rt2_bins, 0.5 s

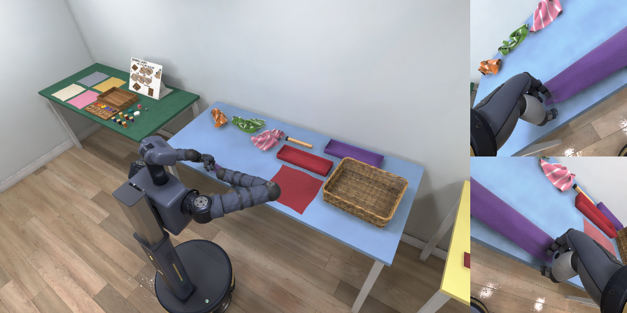R 439 -114 18, 0 0 -100, 100 -7 0, 12, tips 15 28 124, 15 66 125, 6 44 74, -10 40 66, -21 39 59. L 463 114 17, 0 0 -100, -100 6 0, 14, tips 15 -28 124, 15 -70 125, 7 -43 74, -10 -40 66, -21 -39 59. Base. Camera -409 -896 1336, 54 49 -69, 59 -80 -10

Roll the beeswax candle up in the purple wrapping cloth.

0 123 126 138 129 132 128 223 128 128 128 128 128 128 128 128 128 128 128 128 128 128 128 122 130 139 129 134 128 223 128 128 128 129 132 128 128 128 128 128 128 128 128 128 128 128 128 128
